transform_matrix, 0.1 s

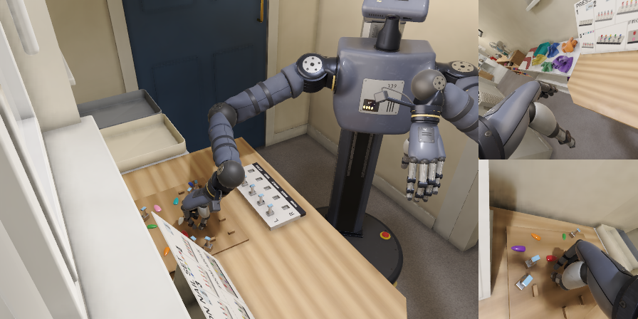R 541 -512 44, 0 0 -100, -3 -100 0, 0, tips 15 36 124, 17 56 125, 6 43 74, -10 41 66, -21 39 60. L 527 24 276, 0 0 -100, -100 0 0, 96, tips 15 12 123, 21 -106 124, 4 -106 125, -13 -107 122, -28 -104 102. Base. Camera 1306 -228 873, -79 -16 -59, -18 98 -2
right matrix: 1.000 -0.026 0.004 0.541 -0.026 -1.000 -0.001 -0.512 0.004 0.000 -1.000 0.044; gripper: 0.000; thumb: 0.015 0.036 0.124; index: 0.017 0.056 0.125; middle: 0.006 0.043 0.074; ring: -0.010 0.041 0.066; little: -0.021 0.039 0.060
left matrix: 0.000 -1.000 -0.001 0.527 -1.000 0.000 0.000 0.024 0.000 0.001 -1.000 0.276; gripper: 0.096; thumb: 0.015 0.012 0.123; index: 0.021 -0.106 0.124; middle: 0.004 -0.106 0.125; ring: -0.013 -0.107 0.122; little: -0.028 -0.104 0.102
base: 0.000 0.000 0.000

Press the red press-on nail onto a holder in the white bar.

right matrix: 1.000 -0.025 0.004 0.541 -0.025 -1.000 0.000 -0.512 0.004 0.000 -1.000 0.034; thumb: 0.015 0.039 0.124; index: 0.017 0.052 0.125; middle: 0.006 0.044 0.073; little: -0.021 0.039 0.059
left matrix: 0.000 -1.000 0.000 0.527 -1.000 0.000 0.000 0.024 0.000 0.000 -1.000 0.276
